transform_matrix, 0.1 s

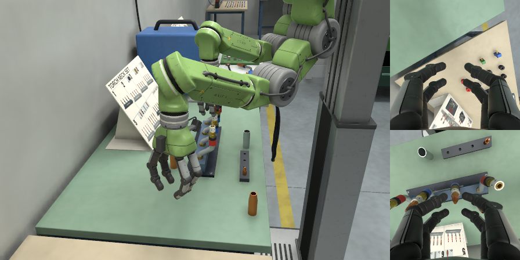R 332 17 185, -1 0 -100, 20 98 0, 26, tips 18 -21 146, 18 21 147, -18 21 146, -18 -21 146. L 370 486 201, 4 7 -100, -86 50 0, 34, tips 18 25 147, 18 -25 146, -18 -25 146, -18 25 146. Base. Camera 230 1089 652, 13 -88 -45, -99 -13 -3
right matrix: -0.981 0.196 -0.007 0.332 0.196 0.981 0.001 0.017 0.007 -0.001 -1.000 0.185; gripper: 0.026; thumb: 0.018 -0.021 0.146; index: 0.018 0.021 0.147; middle: -0.018 0.021 0.146; ring: -0.018 -0.021 0.146
left matrix: -0.501 -0.864 0.043 0.370 -0.861 0.503 0.068 0.486 -0.081 -0.003 -0.997 0.201; gripper: 0.034; thumb: 0.018 0.025 0.147; index: 0.018 -0.025 0.146; middle: -0.018 -0.025 0.146; ring: -0.018 0.025 0.146
base: 0.000 0.000 0.000

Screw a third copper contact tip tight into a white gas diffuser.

right matrix: -0.995 -0.099 0.001 0.333 -0.099 0.995 -0.005 0.023 0.000 -0.005 -1.000 0.186; thumb: 0.018 -0.020 0.146; middle: -0.018 0.020 0.146
left matrix: -0.501 -0.864 0.043 0.370 -0.862 0.503 0.068 0.486 -0.081 -0.003 -0.997 0.201; middle: -0.018 -0.024 0.146; ring: -0.018 0.024 0.146
base: 0.000 0.000 -0.001
